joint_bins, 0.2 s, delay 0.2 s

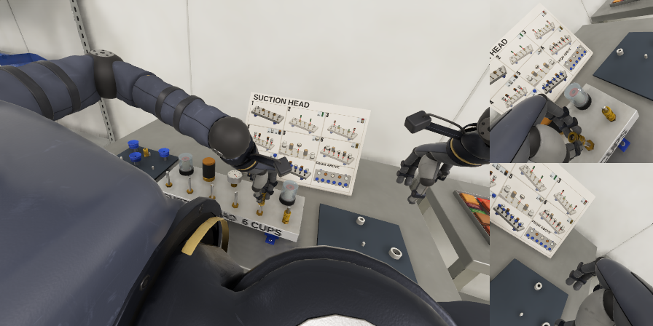R joints 124 89 -115 111 79 -65 26, 490 -443 207, 0 0 -100, 100 -2 0, 52, tips 15 13 124, 24 80 126, 6 80 126, -10 40 66, -21 39 60. L joints 93 4 -99 108 51 -76 92, 439 -135 117, 0 -5 -100, -93 36 -2, 8, tips 15 -35 124, 24 -57 125, 6 -59 125, -10 -43 56, -22 -42 51. Torso joints 703. Base. Camera 20 -189 489, 81 21 -55, 30 -95 8

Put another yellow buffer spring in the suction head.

130 127 130 127 130 125 127 138 128 128 128 128 128 128 128 128 128 128 128 128 128 128 128 129 127 125 127 128 131 130 0 128 130 129 128 127 129 128 127 129 128 128 128 128 128 128 123 128 128 128
